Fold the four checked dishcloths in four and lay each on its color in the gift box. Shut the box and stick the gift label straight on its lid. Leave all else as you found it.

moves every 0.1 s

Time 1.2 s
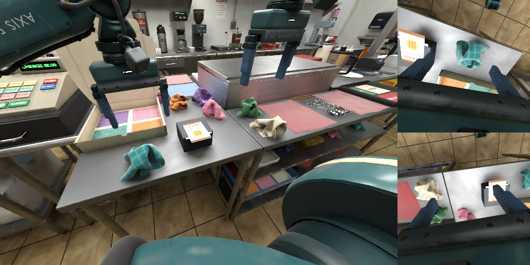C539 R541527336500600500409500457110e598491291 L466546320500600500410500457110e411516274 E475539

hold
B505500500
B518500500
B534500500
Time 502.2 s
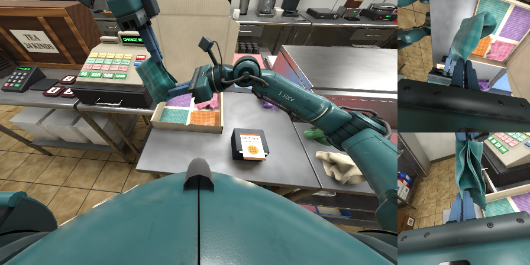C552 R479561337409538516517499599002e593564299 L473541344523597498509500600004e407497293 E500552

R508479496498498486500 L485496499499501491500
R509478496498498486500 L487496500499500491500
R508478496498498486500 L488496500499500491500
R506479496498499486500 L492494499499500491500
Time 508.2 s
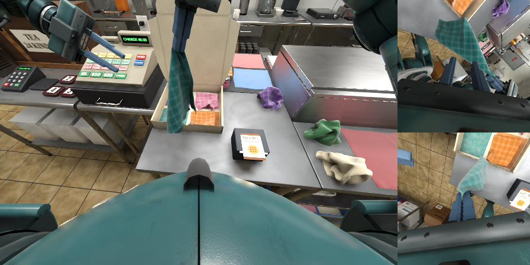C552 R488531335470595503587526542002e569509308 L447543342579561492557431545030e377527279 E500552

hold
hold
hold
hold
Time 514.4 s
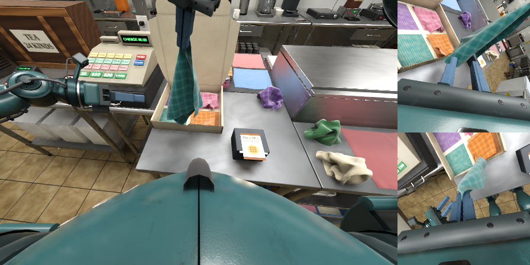C552 R491530338481595524590526465002e569502304 L458566334586538536551449431028e366539254 E500552

R501500501500512500500 L519509490516504500500
R501500501500512500500 L519508491516504499500
R502500502500512500500 L518509492516504499500
R501500502500512500500 L518509491516504500500
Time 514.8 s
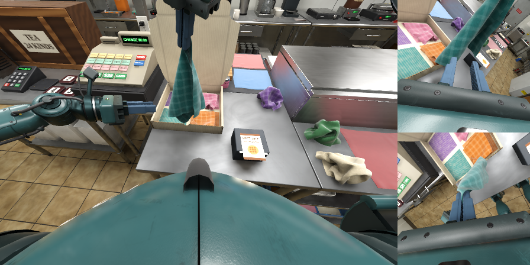C552 R492530339486595527582527450002e569500303 L466570330588528538546467418028e367542255 E500552

R501500501500512500500 L518508490516505500500
R501500501500512500500 L519508490516505500500
R501499502500512500500 L520508490517504500500
R502499502500512500500 L520508490517504500500
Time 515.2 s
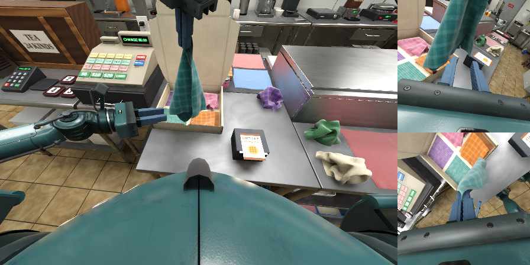C552 R492530339491595529572527436002e567498303 L475574325591518538540489409028e368548257 E500552

R502500501500511500500 L518508490515504500500
R501500500 L511505494509503500500
R500500500500502500500 L504502498504501500500
hold
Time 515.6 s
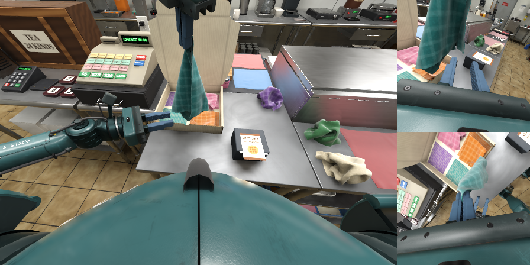C552 R492530340493595530566527430002e566497302 L479576323592514537538500407028e369555258 E500552

hold
hold
hold
hold
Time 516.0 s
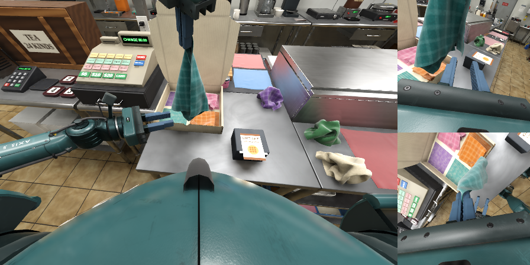C552 R492530340493595530566527430002e566497302 L479576323592514537538500407028e369555258 E500552

hold
hold
hold
hold
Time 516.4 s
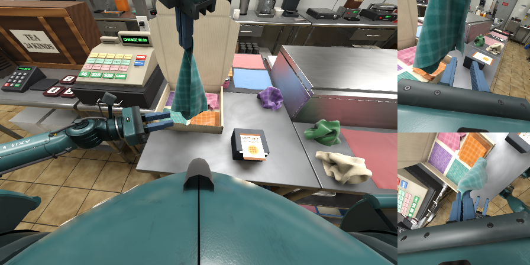C552 R492530340493595530566527430002e566497302 L479576323592514537538500407028e369555258 E500552

hold
hold
hold
hold
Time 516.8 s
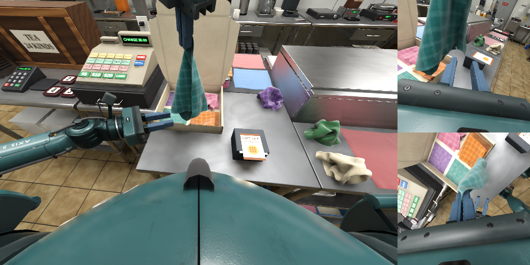C552 R492530340493595530566527430002e566497302 L479576323592514537538500407028e369555258 E500552

hold
hold
hold
hold
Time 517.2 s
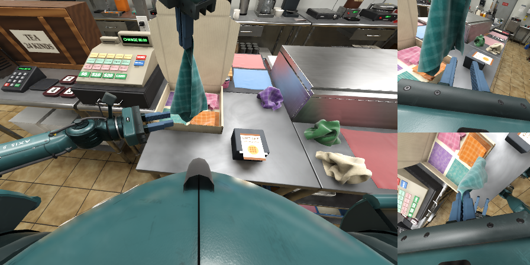C552 R492530340493595530566527430002e566497302 L479576323592514537538500407028e369555258 E500552

hold
hold
hold
hold
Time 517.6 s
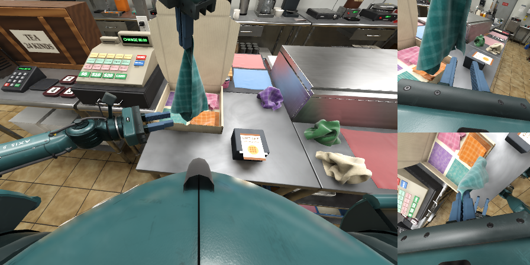C552 R492530340493595530566527430002e566497302 L479576323592514537538500407028e369555258 E500552

hold
hold
hold
hold
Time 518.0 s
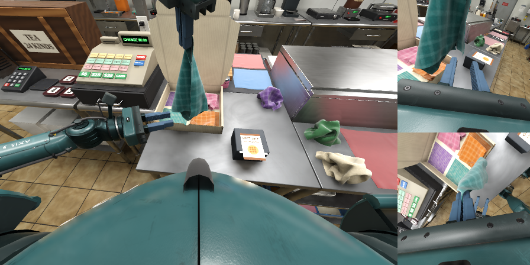C552 R492530340493595530566527430002e566497302 L479576323592514537538500407028e369555258 E500552

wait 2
L501500501500500500503
L507501503
L513503506
L516505507500500500495
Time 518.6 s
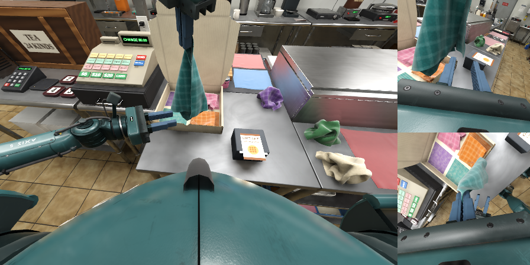C552 R492530340493595530566527430002e566497302 L482576325592514537537500407031e371556261 E500552

L516506508
L516506508
L517505508
L517504507
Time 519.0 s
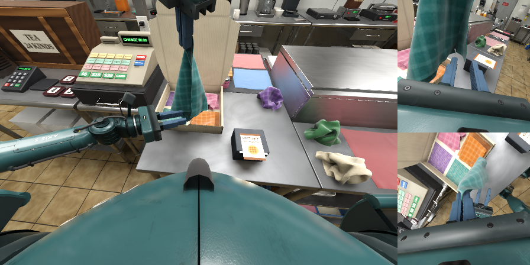C552 R492530340493595530566527430002e566497302 L489578328592513537538500407026e375559269 E500552

L517503507
L517503507
L516502506
L509501504
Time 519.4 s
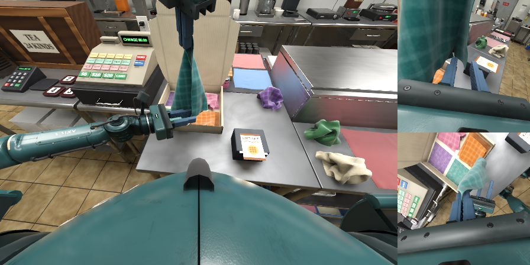C552 R492530340493595530566527430002e566497302 L496580331592514537537500407026e380560277 E500552

hold
hold
L500500499
hold
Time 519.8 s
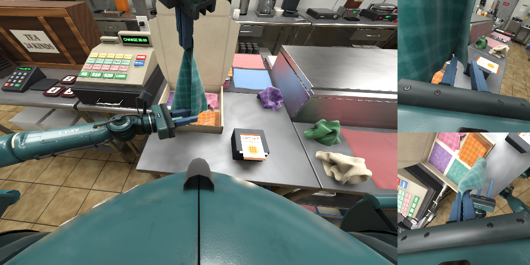C552 R492530340493595530566527430002e566497302 L497580331592514537538500407026e380559278 E500552

L500500500500500500474
hold
hold
hold
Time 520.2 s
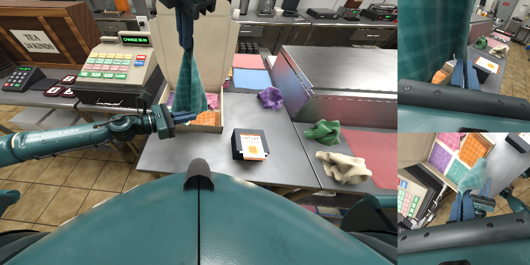C552 R492530340493595530566527430002e566497302 L497580331592514537538500407002e380560278 E500552

hold
hold
hold
hold
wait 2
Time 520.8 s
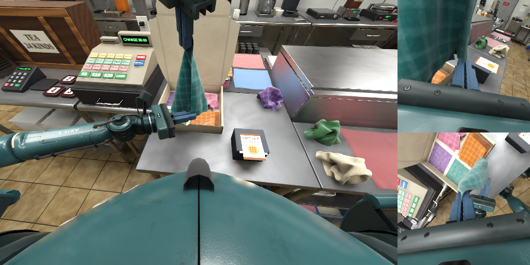C552 R492530340493595530566527430002e566497302 L497580331592514537538500407002e380560278 E500552

R500501497496493499500 L494498500499501501500
R501502495493486498500 L488496499499503502500
R501502494491484497500 L485494500499503503500
R501502494491484497500 L485495500499503503500
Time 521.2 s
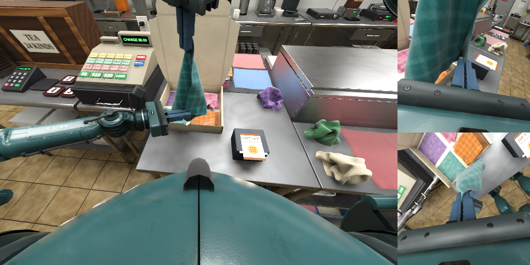C552 R493531338491598518580518442002e565499303 L492578331592517534535499406002e377555276 E500552

R500502494491484497500 L485494499499503502500e493484494
R501502494491484497500 L486494499499503502500e493484494
R501502494491484497500 L486494499499503503500e494487493
R501502494492484498500e494500501 L486495499500504503500e494489493
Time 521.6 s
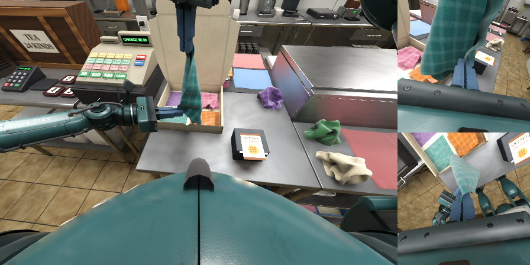C552 R493532335493600502592508461002e562502305 L486575331593521529530499405002e374549273 E500552

R501501493492483498500e494496498 L486495499500504502500
R502501493491483497500e492494497 L486495499499503502500
R502501493491484497500e490493496 L486495500499503503500
R502501494492484498500e491492496 L486494500499503503500
